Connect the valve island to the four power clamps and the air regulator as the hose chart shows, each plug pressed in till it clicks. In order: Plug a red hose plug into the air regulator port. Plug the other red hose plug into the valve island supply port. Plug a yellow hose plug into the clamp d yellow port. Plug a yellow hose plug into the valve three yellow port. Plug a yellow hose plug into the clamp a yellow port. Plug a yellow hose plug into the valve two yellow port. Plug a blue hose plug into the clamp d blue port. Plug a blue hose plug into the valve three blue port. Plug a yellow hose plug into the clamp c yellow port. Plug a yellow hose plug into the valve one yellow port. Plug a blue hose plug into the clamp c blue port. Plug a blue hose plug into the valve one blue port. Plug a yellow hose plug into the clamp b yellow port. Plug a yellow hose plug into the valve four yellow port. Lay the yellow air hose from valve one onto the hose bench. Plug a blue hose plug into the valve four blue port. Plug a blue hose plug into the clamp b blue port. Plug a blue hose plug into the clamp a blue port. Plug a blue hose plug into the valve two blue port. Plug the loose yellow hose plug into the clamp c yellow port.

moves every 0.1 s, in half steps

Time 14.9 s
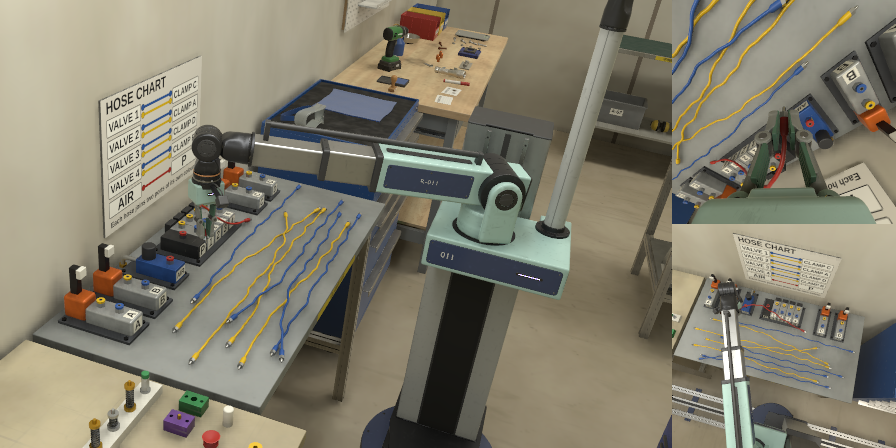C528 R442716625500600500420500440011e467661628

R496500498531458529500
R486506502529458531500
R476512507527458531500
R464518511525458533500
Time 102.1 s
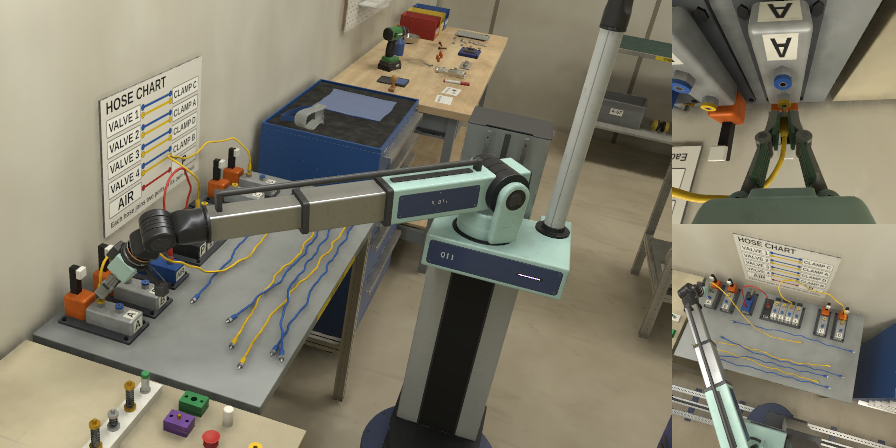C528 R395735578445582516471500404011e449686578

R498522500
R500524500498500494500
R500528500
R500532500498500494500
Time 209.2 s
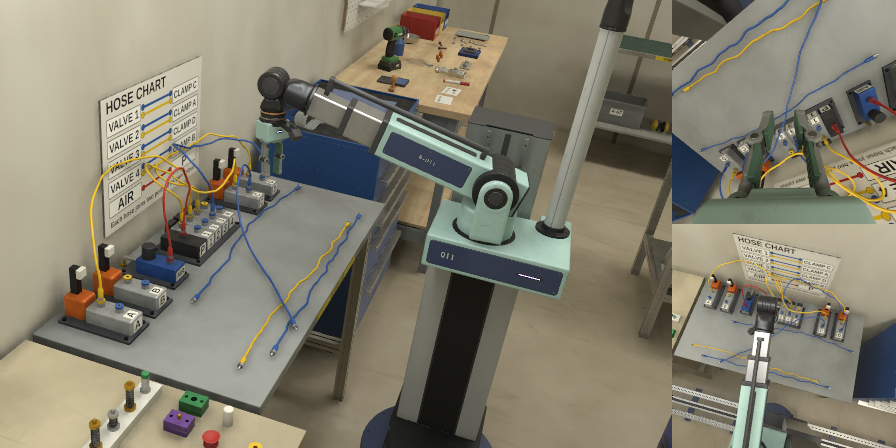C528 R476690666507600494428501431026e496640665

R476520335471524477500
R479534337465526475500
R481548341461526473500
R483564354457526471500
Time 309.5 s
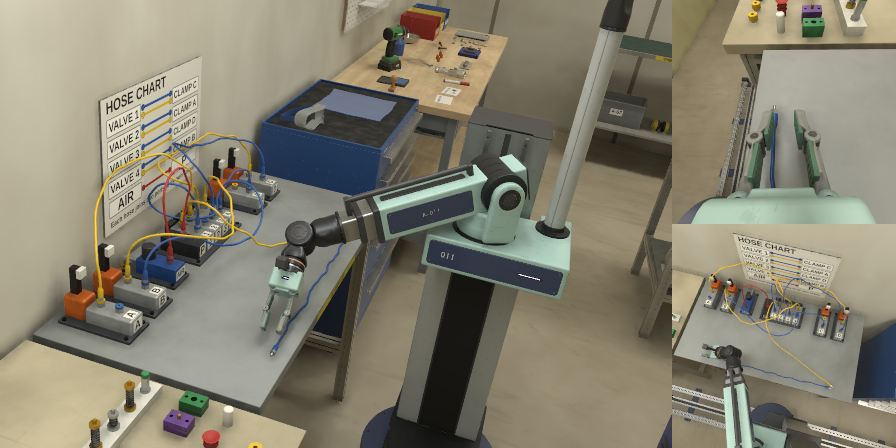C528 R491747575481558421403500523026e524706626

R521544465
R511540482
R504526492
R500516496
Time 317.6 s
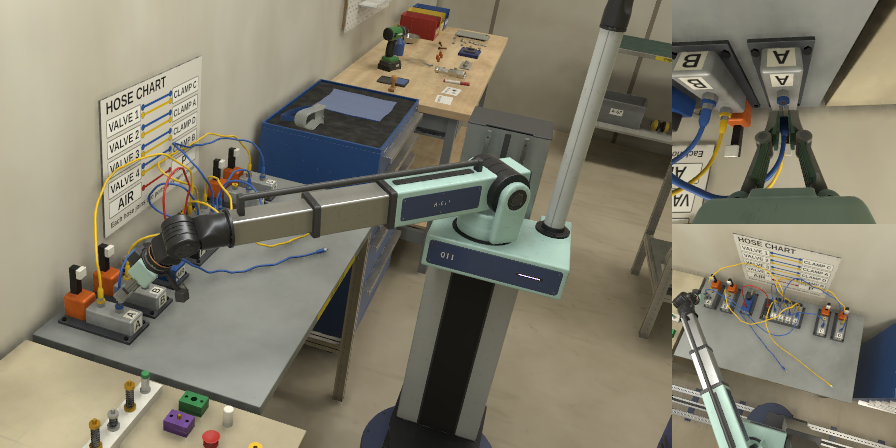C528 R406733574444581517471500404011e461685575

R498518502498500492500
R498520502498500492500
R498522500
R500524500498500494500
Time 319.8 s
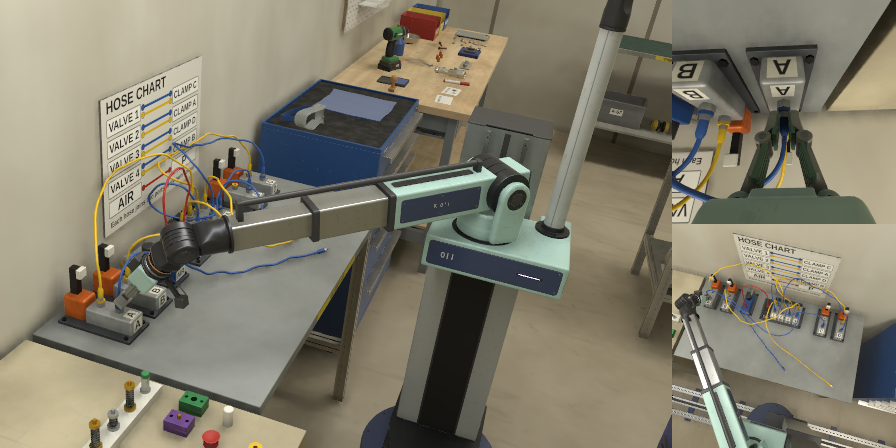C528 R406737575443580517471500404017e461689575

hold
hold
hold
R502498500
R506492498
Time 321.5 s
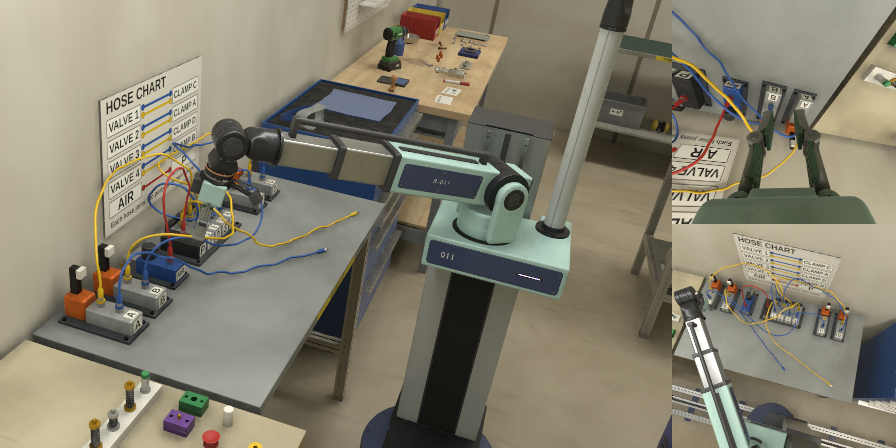C528 R447696594479598499505500400026e481646600

R604474627503470464500
R606486627505472464500
R608496626505472468500
R610506626507474472500
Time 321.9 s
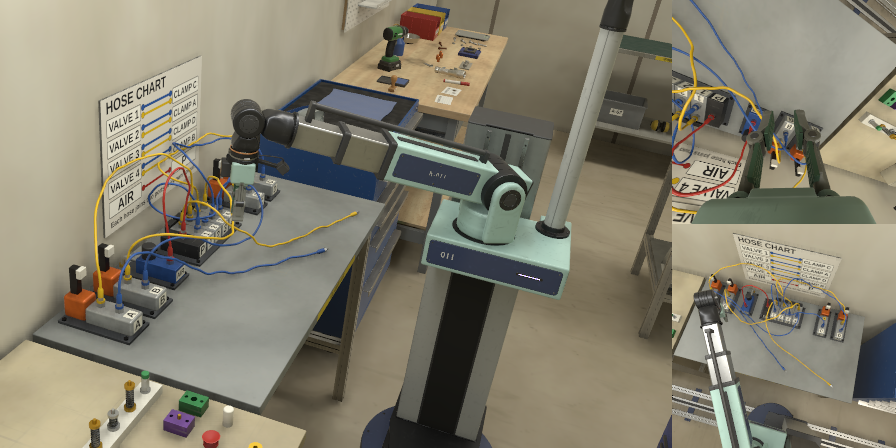C528 R464694614498600499522500402026e488642618

R612514624507474476500
R612520622507474480500
R612528620507472482500
R612534620507472484500
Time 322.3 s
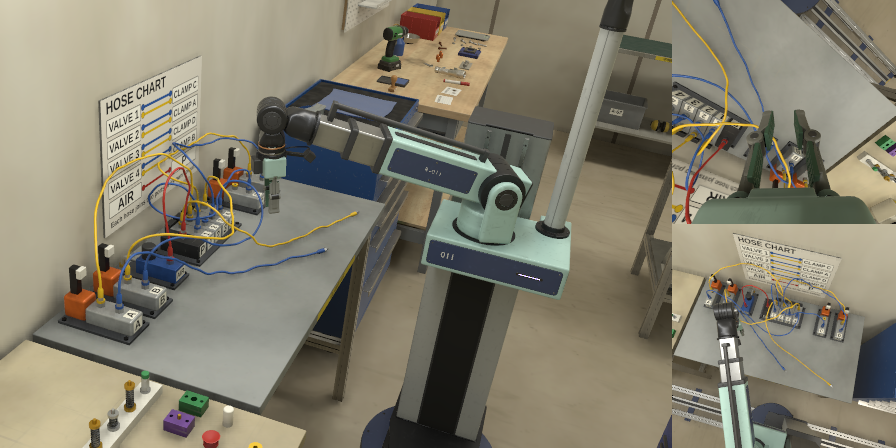C528 R483697635509600503537500407026e500645633

R612542618509472480500
R612548614511470478500
R610560610517470471500
R606574605521468469500
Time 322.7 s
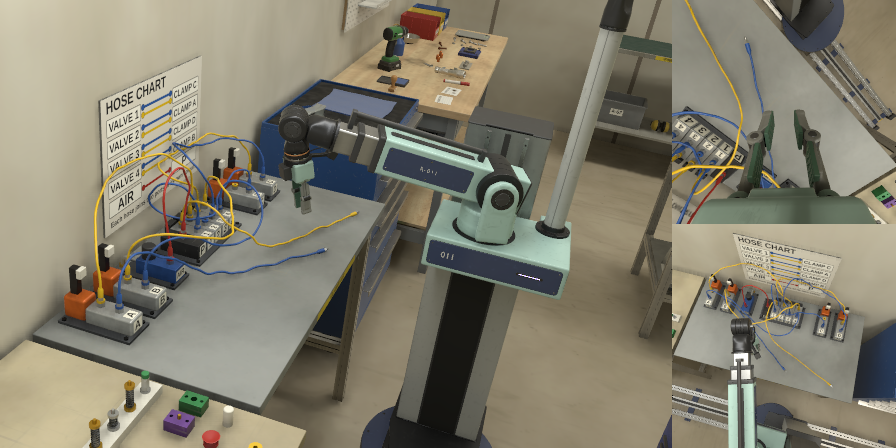C528 R501705653520597512552500415026e513653646

R595590593525470465500
R581606577527472465500
R560612558527476465500
R539610539529482467500
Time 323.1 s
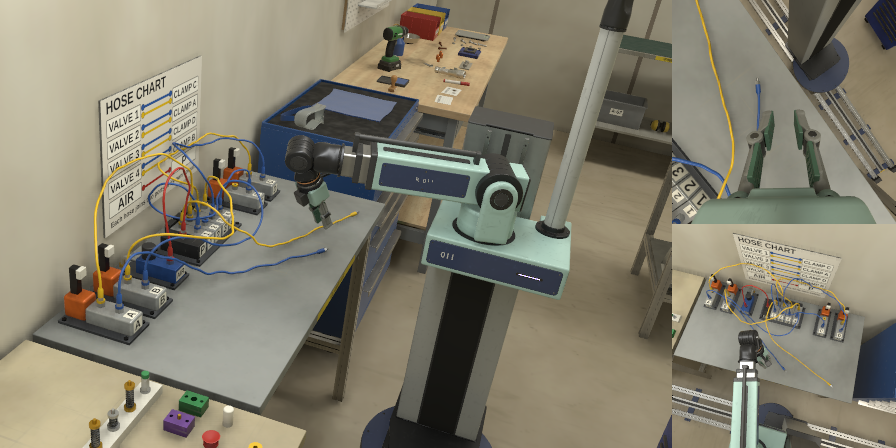C528 R514722666535589529564500423026e519670649

R523596521525488471500
R510580510519494479500
R504556504512498488500
R502534502
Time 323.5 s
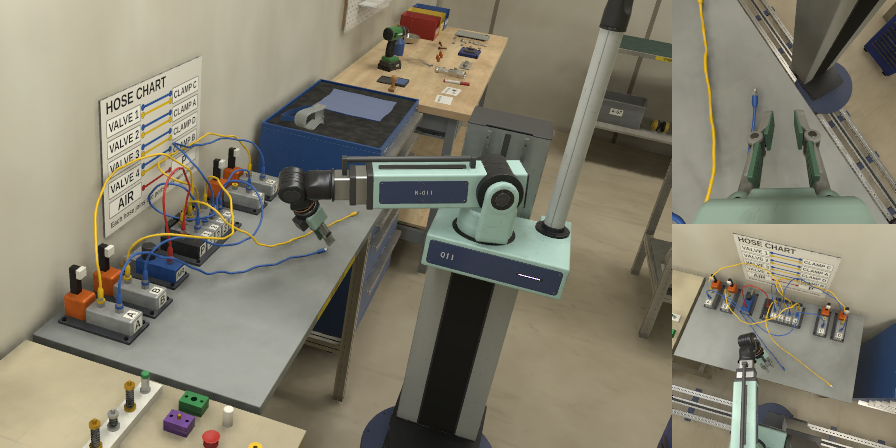C528 R516735667544580540567500426026e516685645

R500518500
hold
hold
hold
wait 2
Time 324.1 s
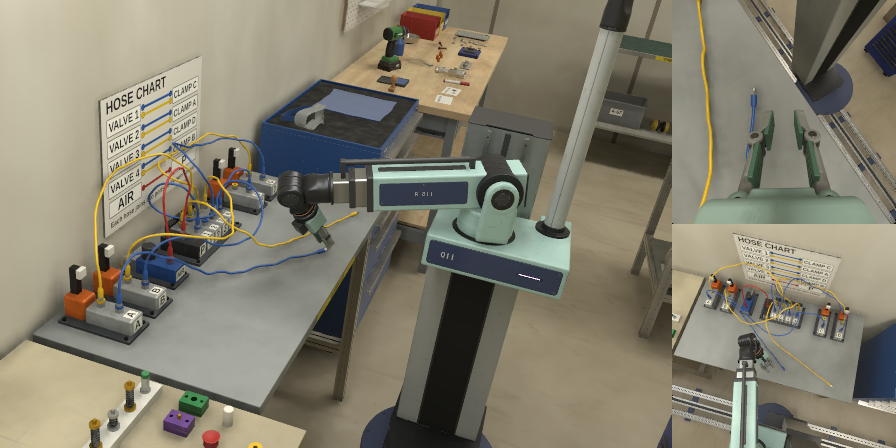C528 R516737667544580540567500426026e516687645

R498504508504500496500
R497508520508500492500
R491518544515502483500
R488530566521504475500
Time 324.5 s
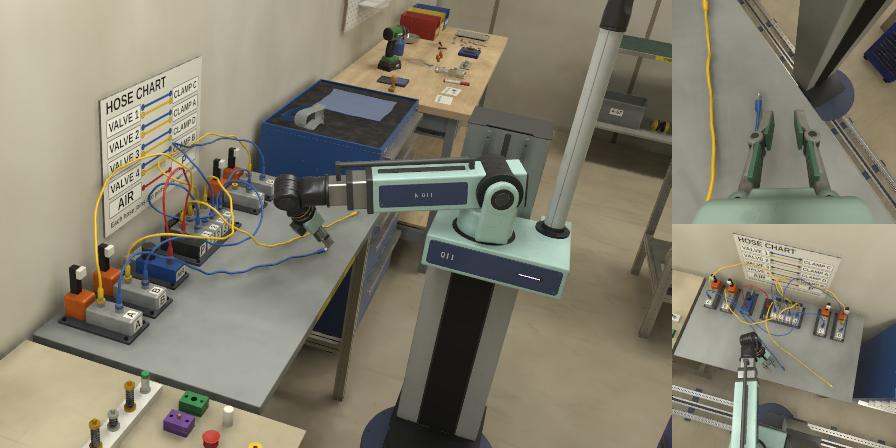C528 R516738672549575544567500425026e513690646

R487544578525504471500
R491554580523504473500
R496558566519504477500
R502558548515502483500
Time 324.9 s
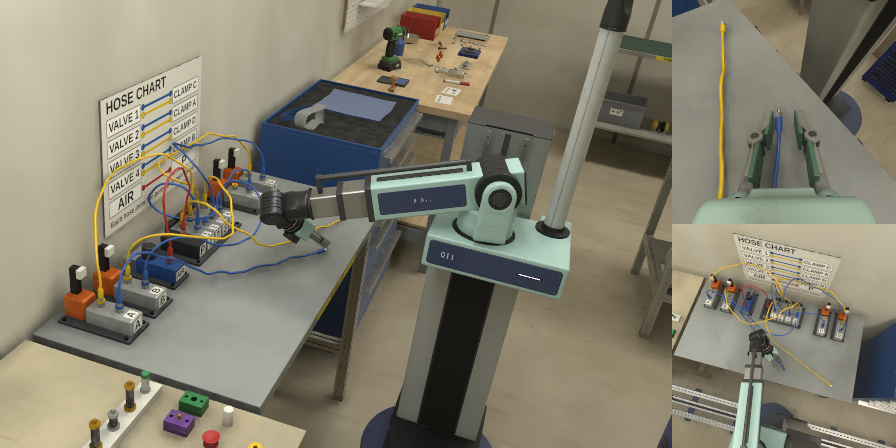C528 R514747684561561551565500424026e504704653

R503552528
R502542514506500496500
R502528506
R500516502
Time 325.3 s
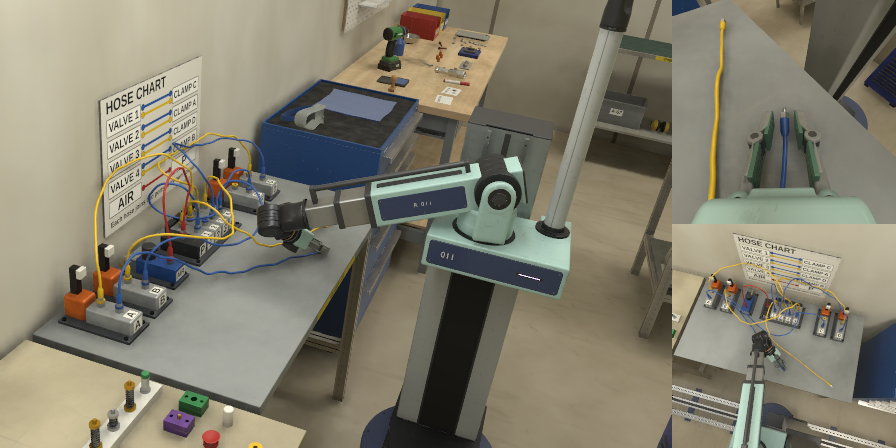C528 R515754687563557553564500424026e502713655

hold
hold
hold
R500500500500500500474
hold
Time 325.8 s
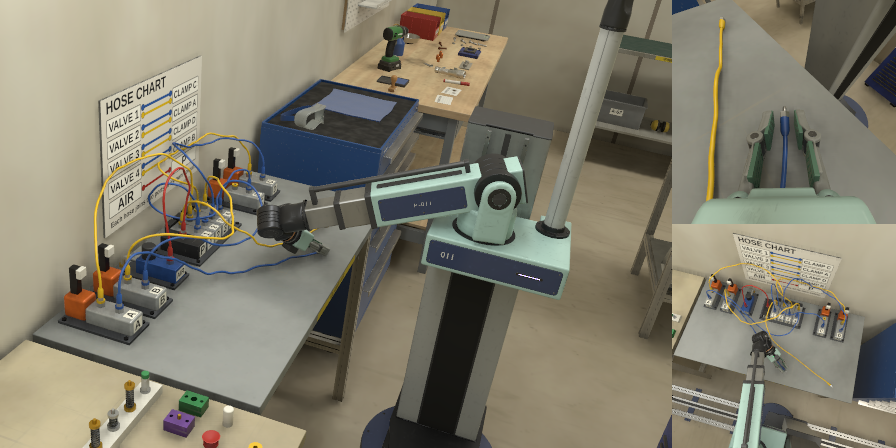C528 R515754687563557553564500424026e503713655

hold
hold
hold
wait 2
R500494500498500500500
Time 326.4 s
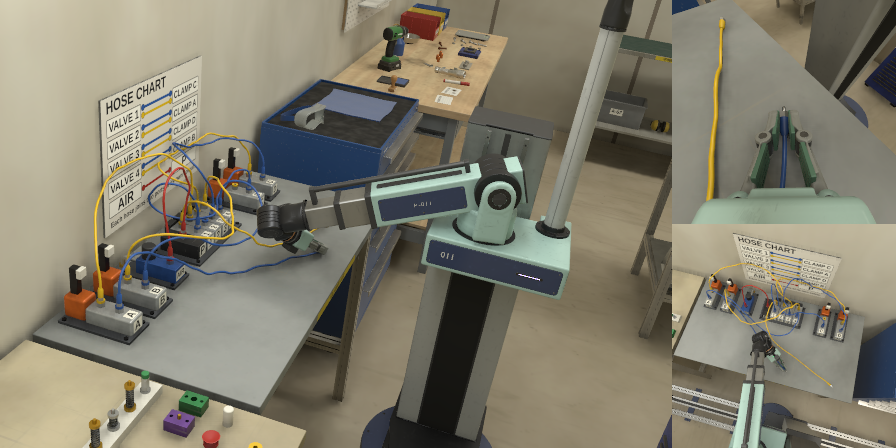C528 R515754687563557553564500424011e502713655

R500482500496500502500
R496454500492504508500
R490426498487508518500
R480404497479518529500
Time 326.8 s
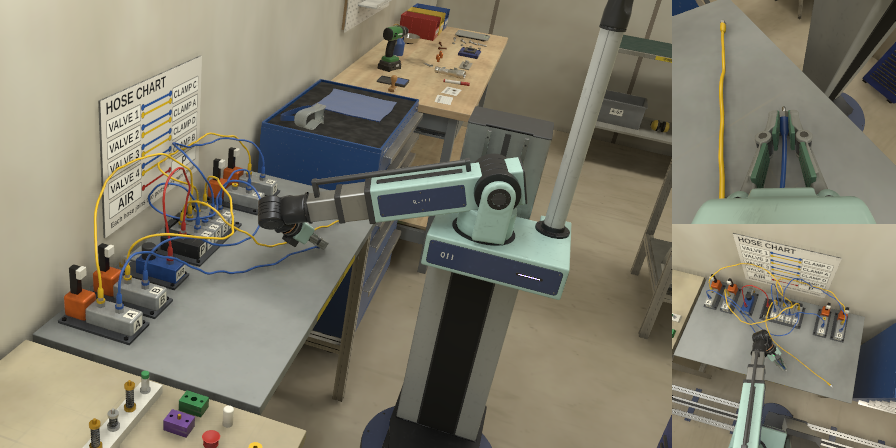C528 R514748687561562550563500422011e503706656

R472398495473524537500
R464406491473530541500
R458416489475534543500
R451430486477538543500
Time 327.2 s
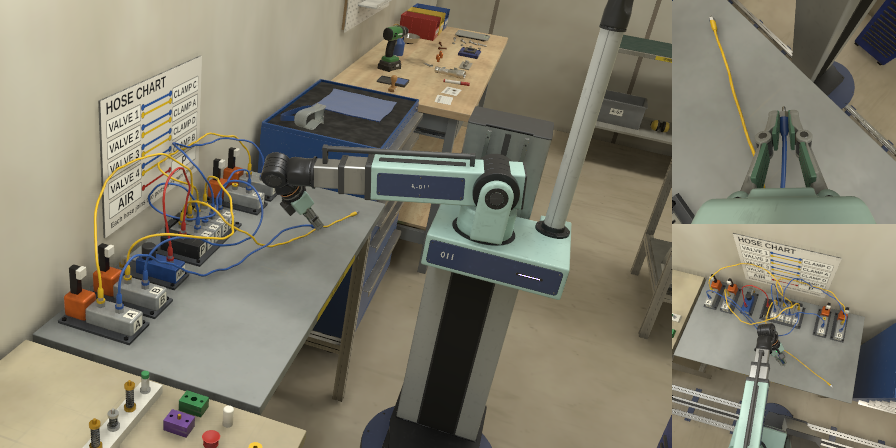C528 R509732685551580530550501414011e504684664

R445440484479540543500
R441448482481540543500
R437456478485542543500
R433464476487542544500
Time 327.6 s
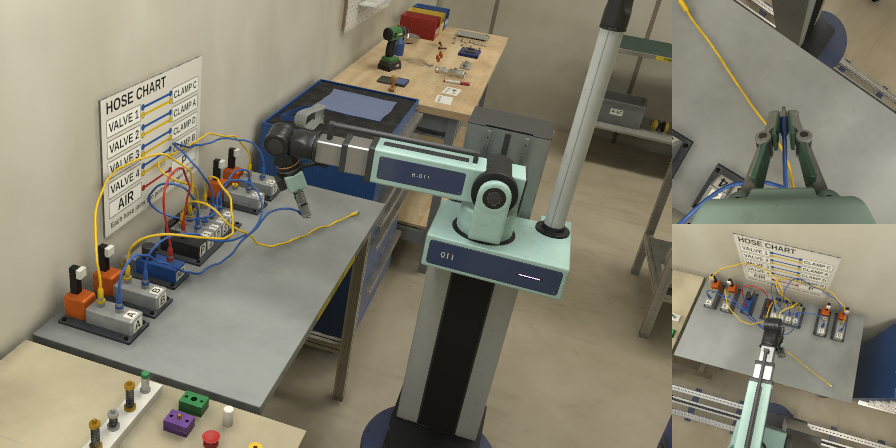C528 R499723682534593511529501404011e504670671

R431474476490542546500
R431484476492542546500
R433490478496540548500
R431500480498540548500
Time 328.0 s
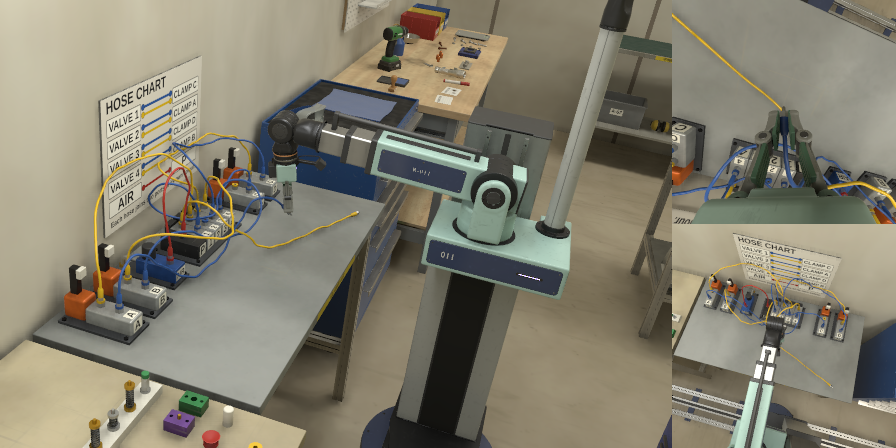C528 R488719679510599501505500400011e506665672

R431506482502538550500
R430514488504536552500
R428522494506534554500
R424532503510528556500
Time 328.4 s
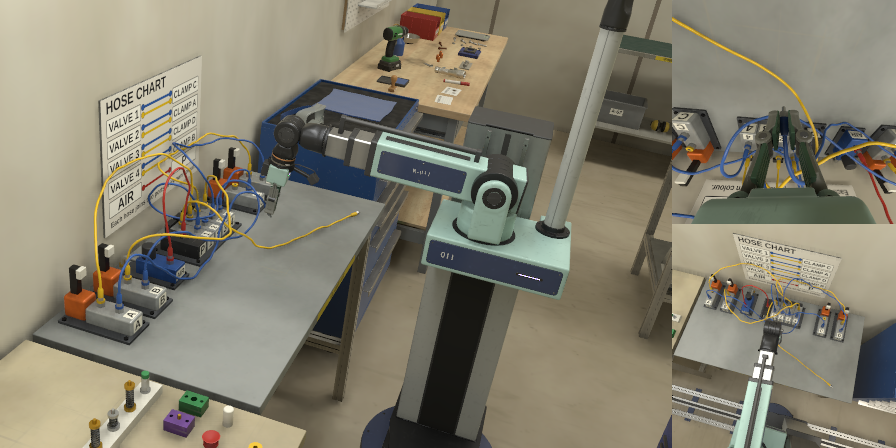C528 R476721676482598503483500401011e511667669

R418540509512522558500
R405546517514516556500
R391546526514510552500
R387542532511506540500
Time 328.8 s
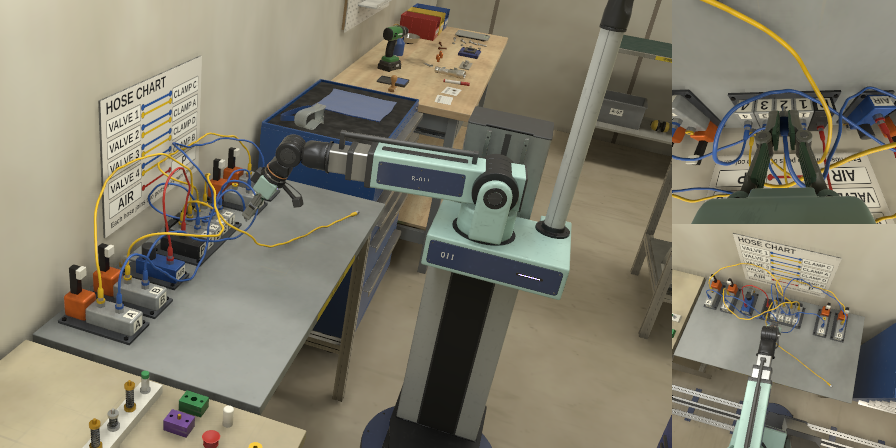C528 R461728679454588513472500404011e512677667

R391534532509502528500
R411524527
R431514522504500508500
R456508513
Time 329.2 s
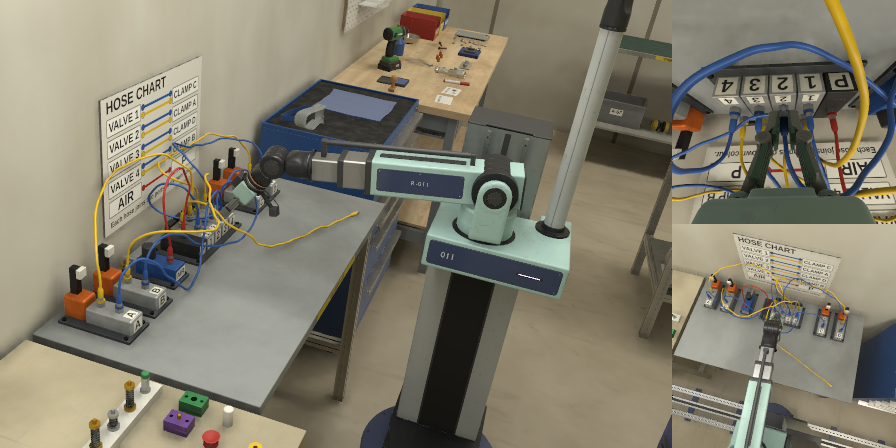C528 R445733683444581517471500404011e501684669

R476504509
hold
hold
hold
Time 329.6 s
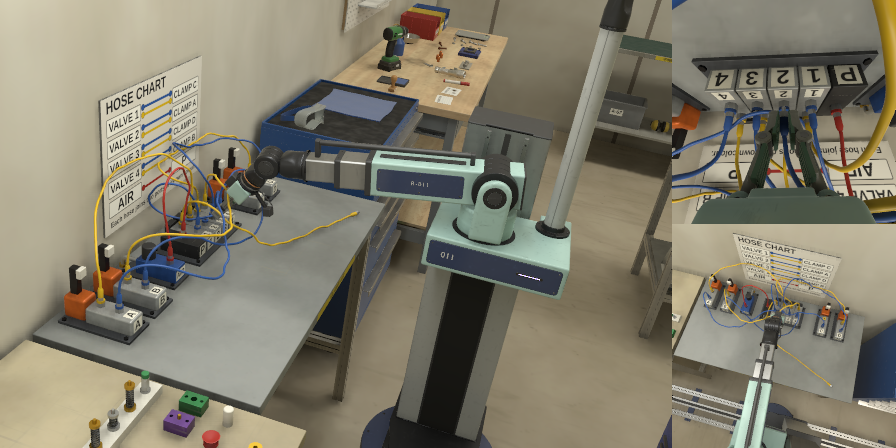C528 R442733684443580517471500404011e499685670

hold
hold
hold
R498500500
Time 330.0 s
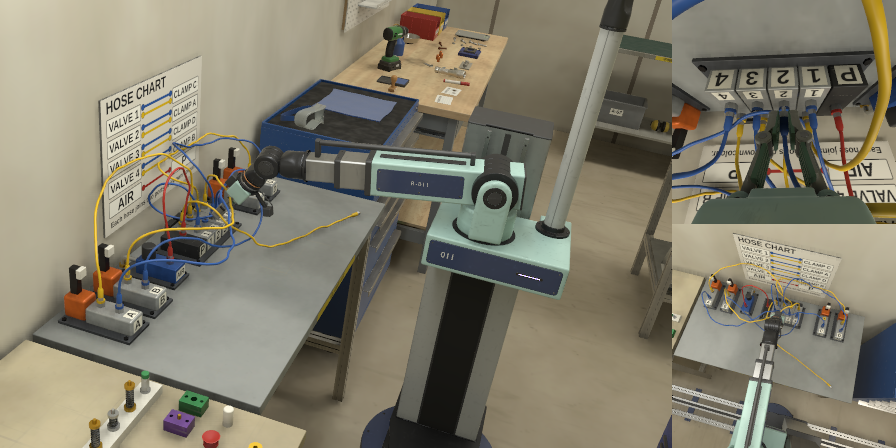C528 R442733684443580517471500404011e499685670

hold
hold
hold
hold
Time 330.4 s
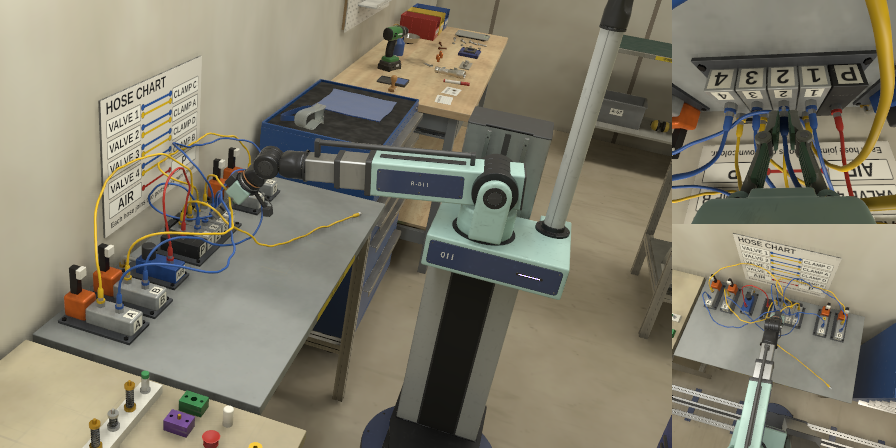C528 R442733684443580517471500404011e498685670

hold
hold
hold
hold
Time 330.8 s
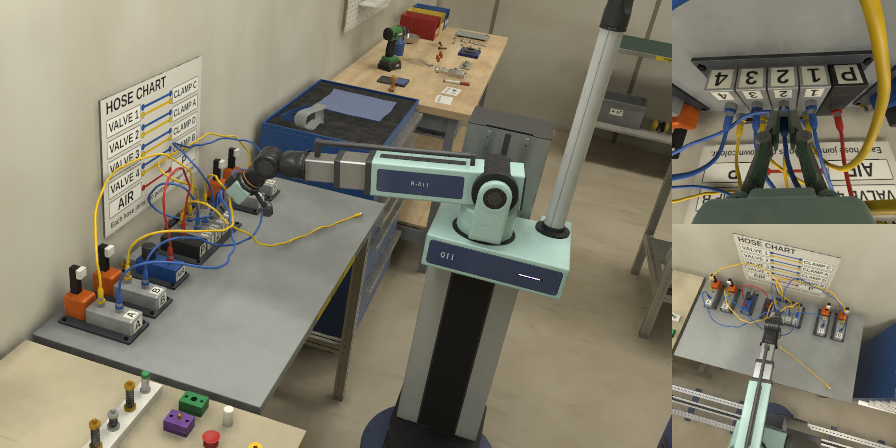C528 R442733684443580517471500404011e498685670

hold
hold
hold
hold
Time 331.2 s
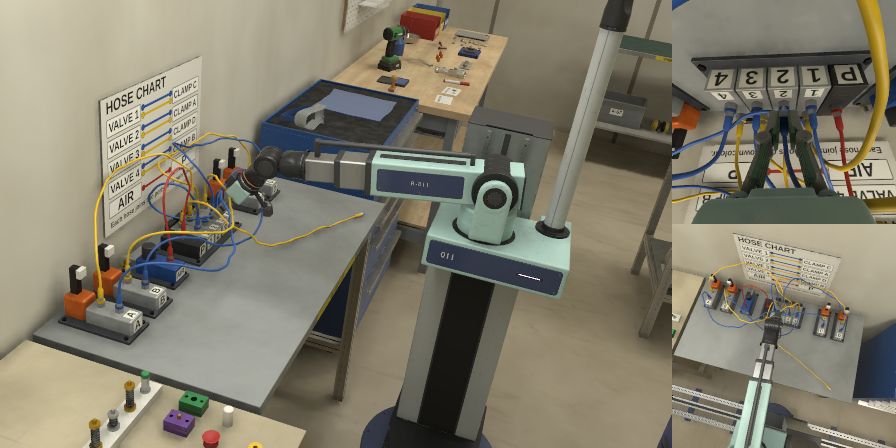C528 R442733684443580517471500404011e498685670

hold
hold
hold
hold
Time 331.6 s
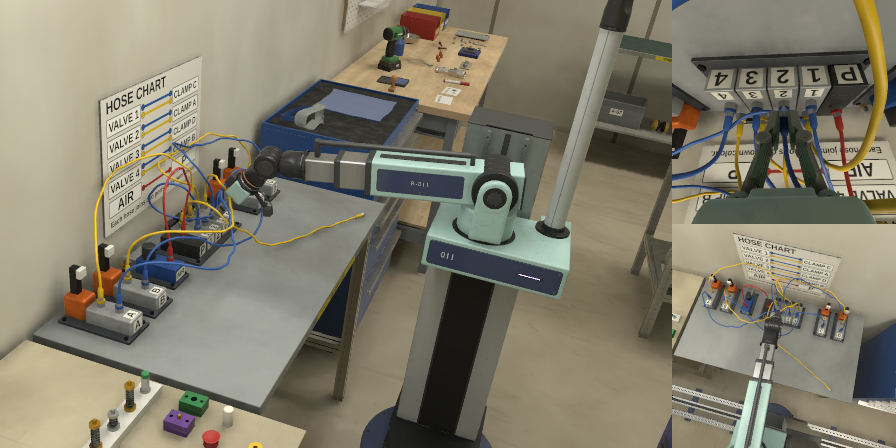C528 R442733684443580517471500404011e498685670

hold
hold
hold
hold
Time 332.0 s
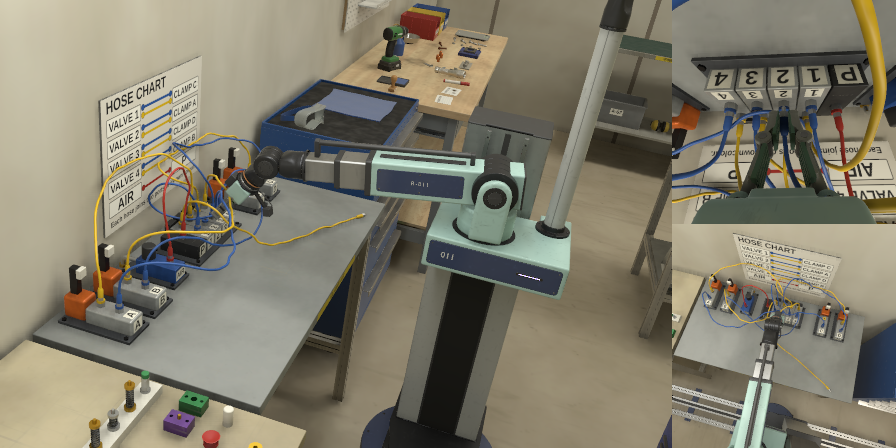C528 R442733684443580517471500404011e498685670

hold
hold
hold
hold
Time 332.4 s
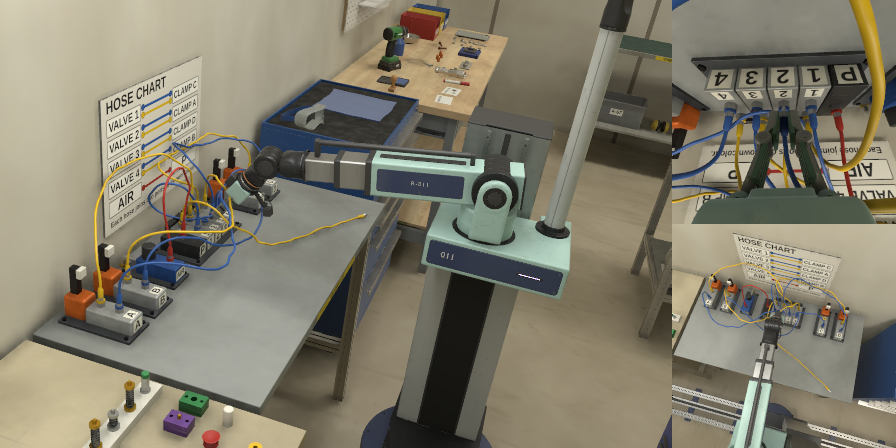C528 R442733684443580517471500404011e498685670

hold
hold
hold
hold
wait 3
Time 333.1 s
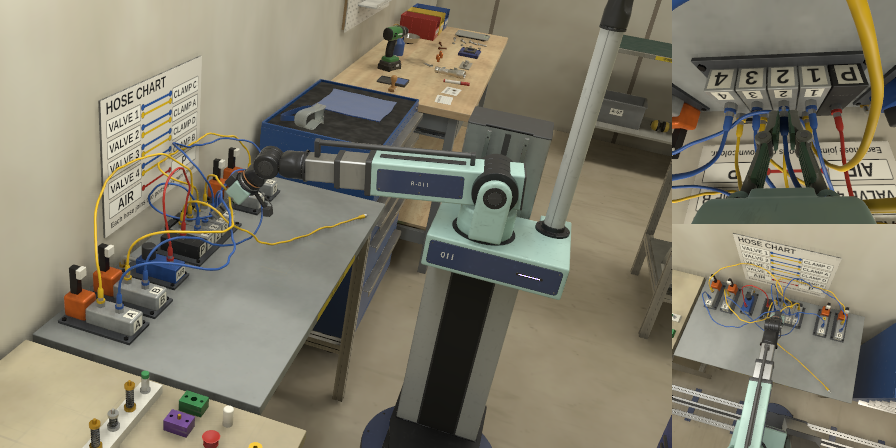C528 R442733684443580517471500404011e498685670

hold
hold
hold
hold
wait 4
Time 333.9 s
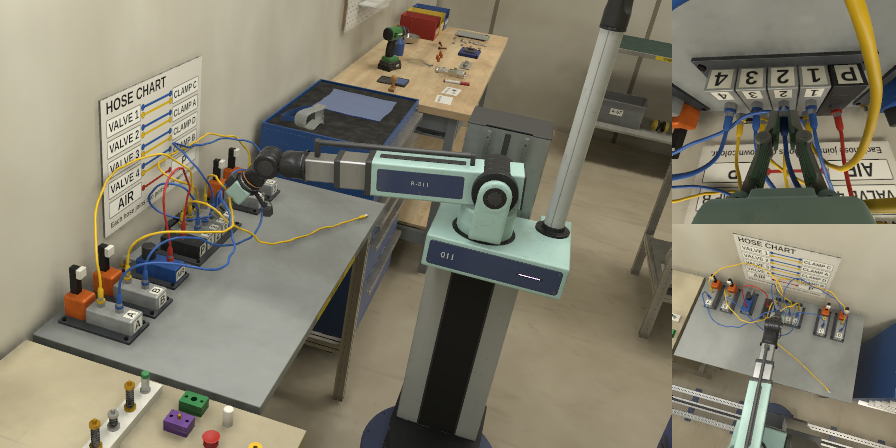C528 R442733684443580517471500404011e498685670

hold
hold
hold
hold
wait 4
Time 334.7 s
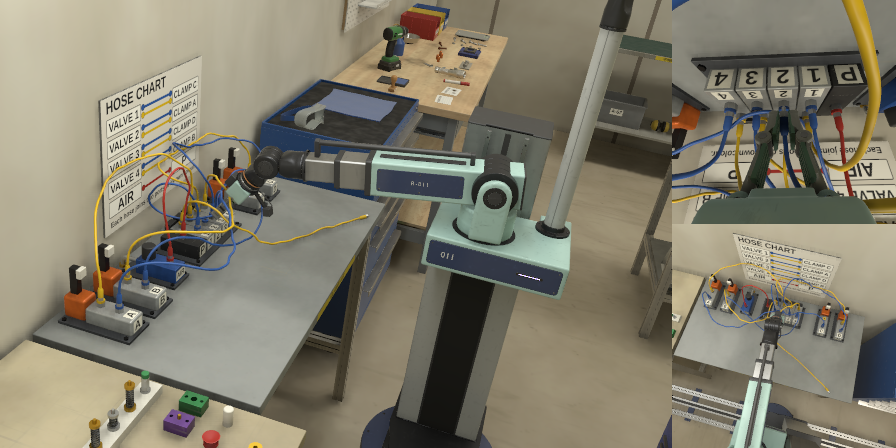C528 R442733684443580517471500404011e498685670

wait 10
R496502500
R490502500
R482504501
R476504503
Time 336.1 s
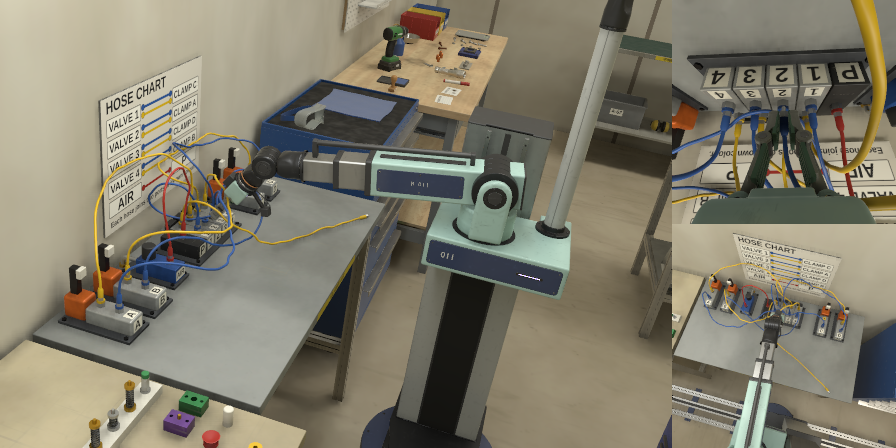C528 R440734684443580517471500404011e497685670

R472504507
R472502511
R475500517
R479500521
